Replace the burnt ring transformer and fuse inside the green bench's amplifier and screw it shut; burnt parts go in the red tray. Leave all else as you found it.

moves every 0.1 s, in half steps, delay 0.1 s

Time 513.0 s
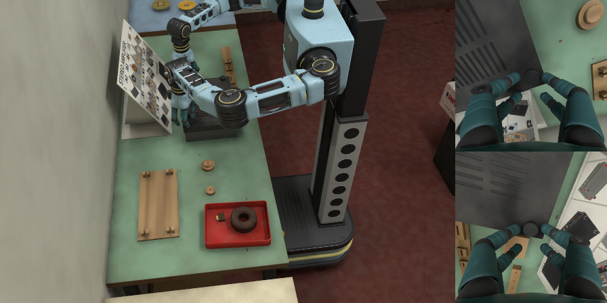C547 R454778612500600500411500455031t518476631i519523631m481523631r481477631e505725670 L457778550501600499483499401031t519523631i519476631m481477631r481523631e503713490

R488498480500338500500 L511500473500338500500e508504478
R491498475498338502500 L516500476500338500500e508504478
R497500474500340500500 L520498480500338500500e509502476
R503498473500340500500 L523498483500338500500
R509498474500340500500 L526498489500338500500
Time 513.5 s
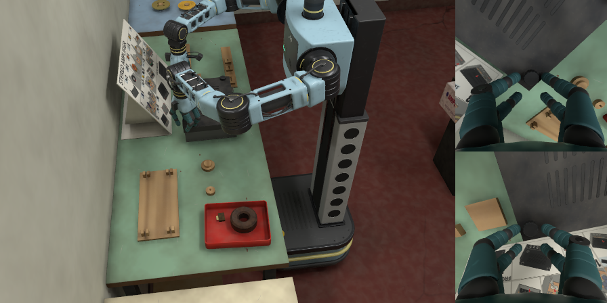C547 R452778609500600500489500401031t518476631i519523631m481523631r481477631e502723667 L459778546501600500574499433031t519523631i519476631m481477631r481524631e504714485

R514498477500338500500 L527500494500338500500
R518498480500338500500 L527500501500338500500e506512491
R521498483500338500500 L526498505500338500500e503506495
R524498487500340500500 L524498509500338500500e502508500
R525498493498340500500 L522498516500338500500e501512504
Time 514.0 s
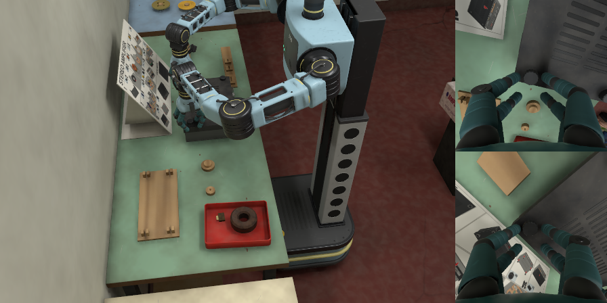C547 R454778605501600500589500455031t518476631i519523631m481523631r481477631e500722665 L465778546500600501589499546031t519523631i519476631m481477631r481524631e506716482

R526498497498340500500 L519498521500338500500e498514511
R525498503498340500500 L513498524500338500500e495514517
R524500507500346500500 L509500525500346500500e495512517
R518500509500388500500 L506500517500386500500e497508513
R509500506500434500500 L504500509500434502500
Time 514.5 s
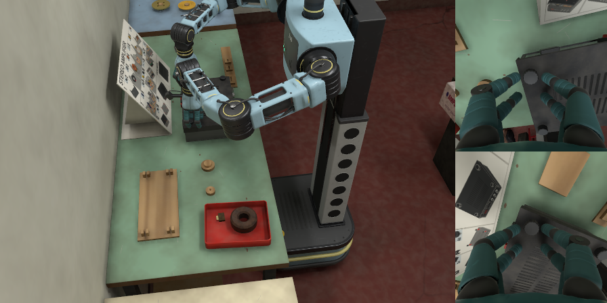C547 R458778605500600500582500557031t518476631i519523631m481523631r481477631e501720667 L467778550500600501501499600031t519523631i519476631m481477631r481524631e506718484

L503498504
R502498500
L502498500500498500500
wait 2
R504498499500502502500t500505500i500495500m500495500r500505500 L502500498t500495500i500504500m500505500r500496500
R504498499500504502500 L501500496500502500500
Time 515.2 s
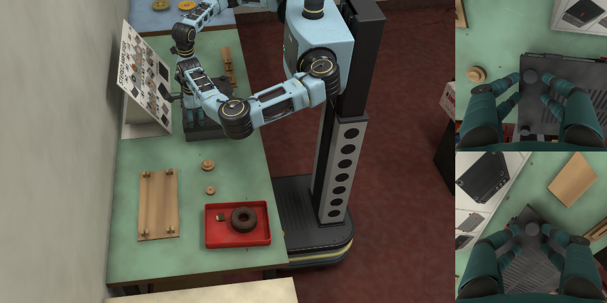C547 R458778606501600500569500572031t518476631i519523631m481523631r481477631e502719668 L467778551499600501481499598031t519523631i519476631m481477631r481524631e505718485

Rt500505500i500495500m500495500 L501500496500504500500t500495500m500505500r500496500
R504498499500504500500i500498500m500498500 Lt500496500i500504500m500504500r500496500
Rt501503499i500495499m500496499r500504499 L502500498500504500500t500499500r500496500
R504498499500504500500t501506498i500490497m500491497r500509497 L502500498500504500500t500501500i500504500
R502498500500508500500t500508497i500487495m500488496r500512496 L504500497500508500500t500497499i500503499m500504499r500497499
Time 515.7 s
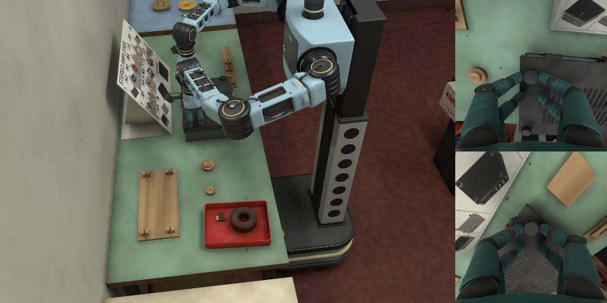C547 R458778606500600500571500570022t518481631i519519631m481518631r481482631e502719669 L467778551499600501483499599021t519518631i519481631m481483631r481518631e505718485

R502498498500516500500r500509496 L504500497500516500500t500493498i500507498m500509497r500493498
R499498496500532500500t500510497i500487495m500493497r500507497 L503500493500530500500t500490497i500511496m500512495r500489496
R497498495500550500500m500496499r500504499 L502498489500550500500
R491498494500584500500 L501498484500584500500t500490497i500513496m500507497r500493497
R484498493500616500500t500509497e489502484 L498498478500616500500e503490487
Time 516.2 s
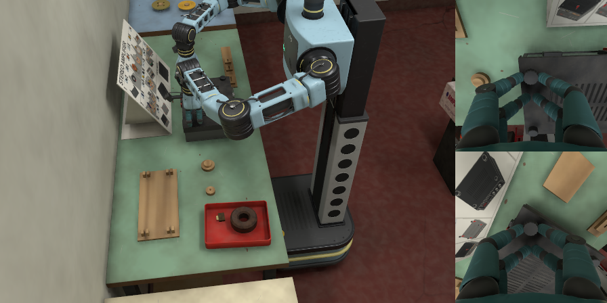C547 R458778606500600500578500562019t518482631i519517631m481507627r481493627e502720668 L467778551500600501494499600019t519517631i519482630m481492628r481510628e506718484

R481498496500640500500 L493498477500640500500i500512496e503488487
R479498498502650500500 L487498478500650500500t500491497i500511496m500502500r500498500e500484492
R478498504500654500500 L484500483500654500500t500492497i500510497m500501500r500499500e499486496
R481498508500656500500 L481500486502656500500i500509497m500500501r500501500e498488500
R484500513500656500500i500488496m500499499r500501499 L478500490502656500500t500493498i500507498m500499501r500501500
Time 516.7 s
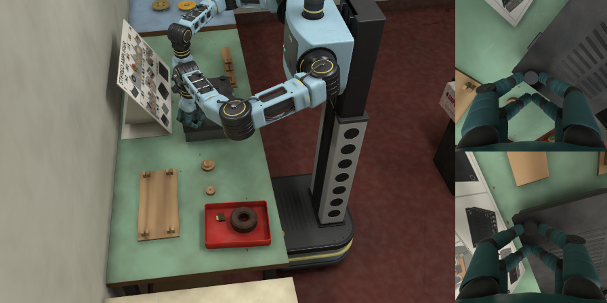C547 R455778605500600500597500475019t518482631i519517631m481507628r481493627e500721666 L465778546500600501577499564019t519517631i519482631m481494628r481508628e506716482

R487500517500656500500 L476500495500656500500t500494499m500498501r500502501
R492500520500656500500 L478500500500656502500i500506498r500502501
R497500523500656500500 L479500506500658502500t500494498m500498500e490492520
R501500524500656500500 L480502512500658500500t500495499i500504499m500497501r500503501
R507500525500656500500e511506512 L483502516500656500500t500496499i500503499m500496501r500504501
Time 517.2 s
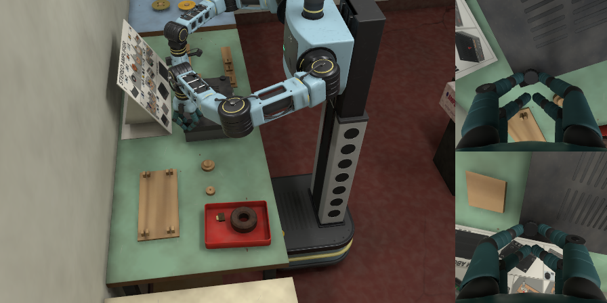C547 R452778608500600500525500403019t518482631i519517631m481507627r481493627e501723666 L460778545501600500593499464019t519517631i519482631m481492629r481510629e505715484

R511500524500656500500e513504514 L488502521500656500500
R517498521500656500500e513504514 L492500522500656502500
R520498516500656500500e515506515 L497500525500656502500t500495498i500505499m500501500r500499500
R525498513500654500500 L503500526500656502500t500493498i500508498m500504499r500496499
R526498509500654500500 L509500525500656500500t500493497i500509497m500505498r500495498
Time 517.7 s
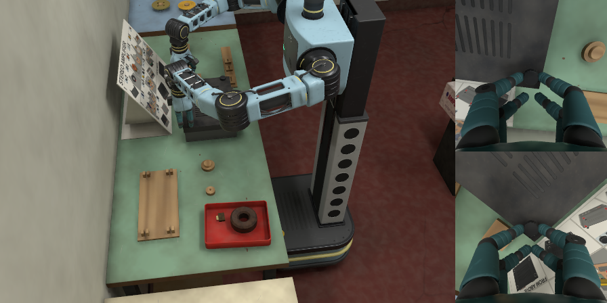C547 R453778612500600500427500431019t518483631i519518631m481507627r481493627e504724669 L457779548501600499513499401020t519517631i519481631m481489629r481513630e503713488

R527500505500654500500 L515500523500656500500t500492497i500510497r500495498
R528498498500656500500i500486495m500498499 L520500520500658500500i500508497m500502499r500498499e496498511
R527500494500656500500e509512504 L524500518500658500500t500493498e497494507
R524500489500656500500e504510499 L527500511502656500500t500492498i500509497m500501500r500499500e500494500
R522500485500656500500 L528500507502656500500i500510497m500502499r500498499e500494498
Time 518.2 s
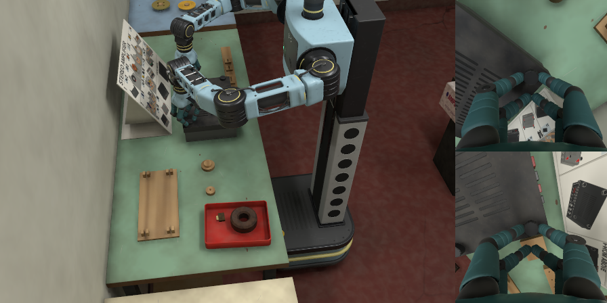C547 R457778612500600500405500530018t518483631i519518631m481507627r481493627e507727672 L458779553500600498419499441019t519517631i519482630m481493628r481509628e502713491

R518500480500656500500 L529500502502656500500t500491497
R514498477500656500500 L530500496500656500500t500492497i501509497
R509498476500656500500 L527500492500656500500i501508498m500500501r500501501
R505498476500648500500 L524500487500648500500t499493498i501507498m500499501
R503498483500608500500 L518498488500608500500i501508498e503494487
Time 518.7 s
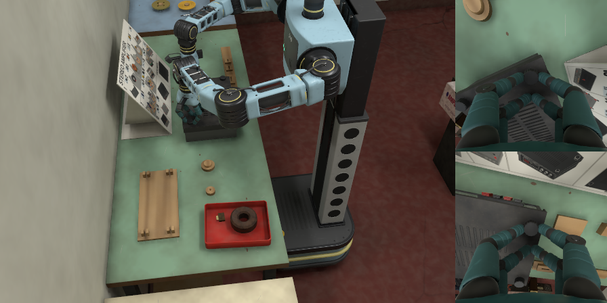C547 R459778609500600500480500598018t518483631i519518631m481507627r481493627e507729670 L463779555499600500409499542019t519517631i519482630m481494628r481508628e503712489

R502498489500562500500 L513498491500564500500i501508497
Lt500494498i501507498m500499500r500501500
Li501506498m500498500r500502500
Lt500495499i501505499m500497501r500503501
Li501505499
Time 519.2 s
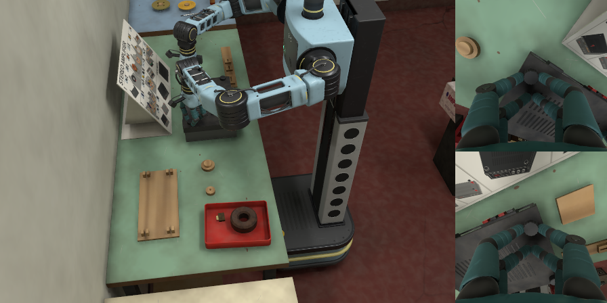C547 R459778608501600500527500596018t518483631i519517631m481507627r481493627e506732668 L466779553499600500440499580019t519517631i519482631m481492628r481510629e504711487

Rt500506498i501490497 Lm500499500r500501500
Rt500502499i500497499m500499500r500501500 L502498500500496500500t500498499i500502499m500501499r500499499
R502498498500498502500t500499500i500501500m500501500r500499500 Lt500501500i500499500m500500499r500500499
R502498498500494502500t500497500i500503500m500503500r500497500 L502498500500492500500t500503500i500497500m500498500r500502500
R502498500500484500500t500495500i500505500m500505500r500494500 L502498502500482500500t500505500i500495500m500495501r500505501
R502498508500444500500t500494500i500506500m500511502r500489502 L495498505500442500500t500506500i500494500m500489502r500509502
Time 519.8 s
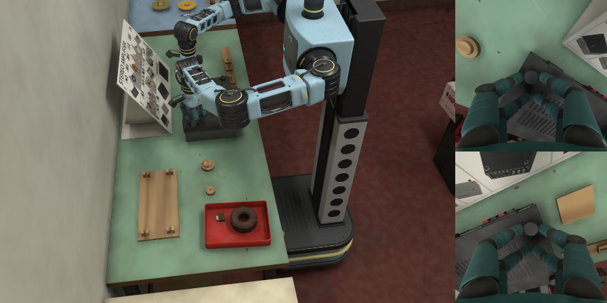C547 R459778608500600500526500597022t518481631i519519631m481508627r481492627e506732668 L466779553499600500439499579022t519519631i519480631m481491628r481511628e503711487

R501500514500400500500t500497500i500503500m500512503r500489503e500482512 L487498509500398500500t500503500i500497500m500489502r500509502
R498500521500364500500m500510503r500490503e501476516 L481498508500362500500m500490502r500508502
R495500524500348500500m500507502r500493502 L479496506500346500500r500505501
R490498522500342500500 L478496502500340502500e497502513
R486498519500340500500 L477498499500338502500e497500513
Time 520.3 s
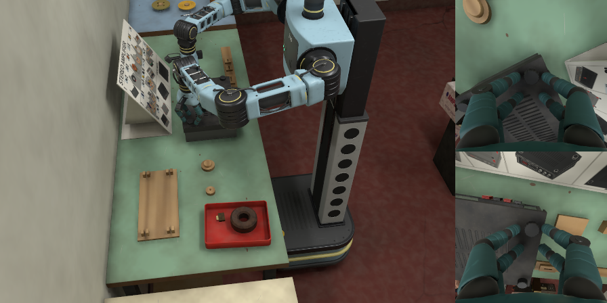C547 R459779610500600500463500593031t518476631i519524631m481521630r481479630e507729670 L463778555500600499403500526032t519524632i519476631m481479631r481522631e503712489

R482498514500338500500 L478500492500338500500m500499500r500501500e498500509
R479498508500338500500 L481500486500338500500
R478498504500338500500 L486500480500338500500
R477498499500340500500 L489500478500338500500
R478498492500340500500 L493500475500338500500e505506487
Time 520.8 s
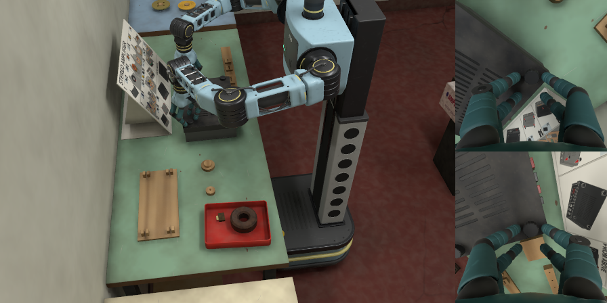C547 R456779612500600500402500520031t518476631i519524631m481523631r481477631e506726671 L458778553500600499426499433031t519524632i519476631m481477631r481523631e502713491

R479498488500340500500 L497500474500338500500e505500485
R482498483500338500500 L505500473500338500500
R488498480500338500500e482486483 L509500474500338500500
R493498475500338502500 L514498477500338500500
R498498472500338502500 L518498478500336500500
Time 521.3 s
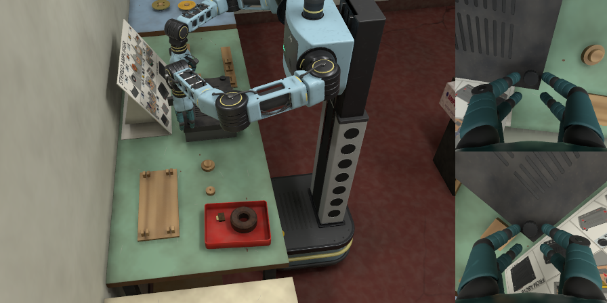C547 R452779611500600500447500415031t518476631i519524631m481523631r481477631e503724668 L458778547501600500538499407031t519524632i519476631m481477631r481523631e504713487

R503498473500340500500 L521500483500336500500
R509498474500340500500 L524500487500336500500e509508482
R514496477500340500500 L525500495500338500500e505502487
R516496480500338500500 L527498501500338500500
R522498485500338500500 L528498507500338500500
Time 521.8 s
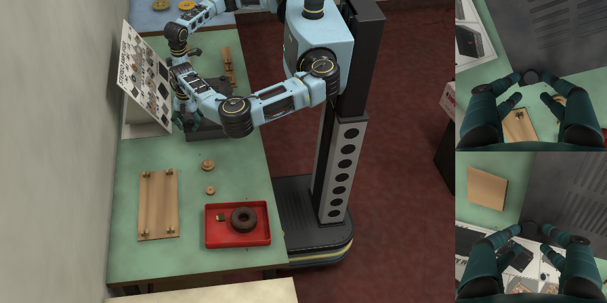C547 R452778606500600500551500414031t518476631i519524631m481523631r481477631e500722665 L462779545501600501600499493031t519524632i519476631m481477631r481523631e506715483

R524498489500338500500e498488502 L525498511500338500500
R525498493500340500500e502486508 L522498516500338500500
R526498497500340500500e504486511 L518500519500338500500
R527500505500340500500e507490513 L513500522500336500500
R524500509500346500500e509492514 L507500523500344500500
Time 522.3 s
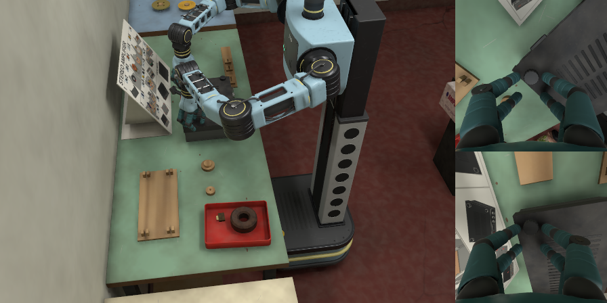C547 R456778605500600500600500507031t518476631i519524631m481523631r481477631e500720666 L466778547500600501551499586031t519524632i519476631m481477631r481523631e506717482

R518500509500388500500e506492511 L504500518500386500500
R511498506500436500500
R506498501 L503498504500474500500
hold
R502500500500498500500
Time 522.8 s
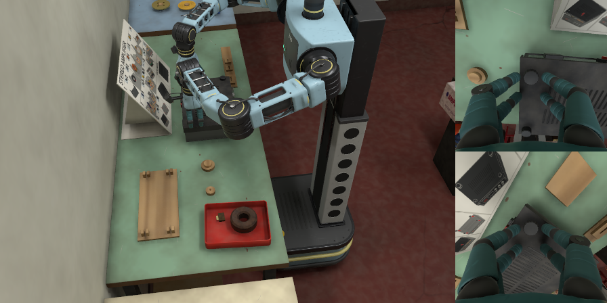C547 R458778606500600500572500569031t518476631i519524631m481523631r481477631e502719669 L467779551499600501483499599031t519524632i519476631m481477631r481523631e505718485

hold
hold
Rt500504501i500495500m500496501r500504501 Lt500494499i500505500m500505500r500495500
R502498498500502500500 L502498500500502500500
R502498498500504500500t500505500i500495500m500496500 Lt500494500i500505500r500495500
R502500498t500502500i500498500r500501500 L504498499500504500500t500496500i500505500m500504500r500496500
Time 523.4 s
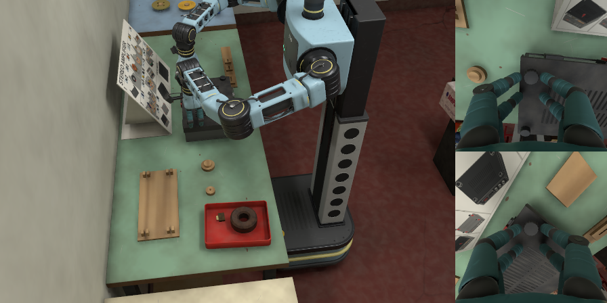C547 R458778606500600500571500571026t518479632i519521631m481520631r481479631e502719669 L467778551500600500481499598024t519520631i519479631m481480631r481520631e505718485

R502500498500504500500t500505498i500493498m500493498r500507498 L504498499500504502500t500498499i500504499m500503499r500497499
R502500498500504500500t500508497i500488496m500489496r500511496 L504500497500506502500t500495498i500508497m500508497r500492497
R502498498500508500500t500509497i500486495m500487495r500513495 L504500497500508500500t500493497i500513495m500511496r500489496
R502498498500516500500 L504498497500516500500
R499498496500530500500i500486495m500494498r500506498 L503498495500530500500t500491497i500513495m500507497r500493497
